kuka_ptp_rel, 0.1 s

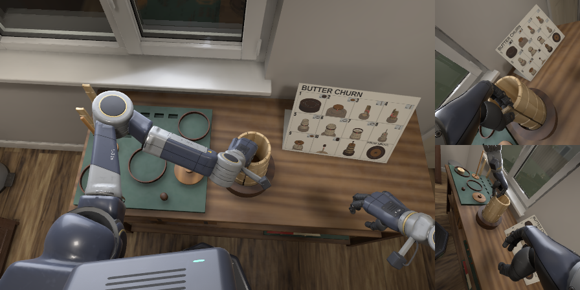R joints 91 97 -94 100 125 -61 -55, 404 -341 352, 0 0 -100, 57 82 0, 32, tips 15 23 124, 24 70 126, 6 70 125, -10 40 66, -22 38 59. L joints 20 85 -106 105 41 -73 92, 469 7 258, 2 -1 -100, -99 12 -2, 5, tips 15 -35 124, 23 -54 126, 5 -54 125, -10 -42 56, -22 -42 51. Torso joints 732. Base. Camera 123 -34 1195, 36 14 -92, 38 -93 0

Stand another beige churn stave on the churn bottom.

L: PTP_REL {A1 -0.56, A2 -0.56, A3 -0.04, A4 -0.29, A5 -0.39, A6 -1.02, A7 1.28}
L: GRIP(0.0)
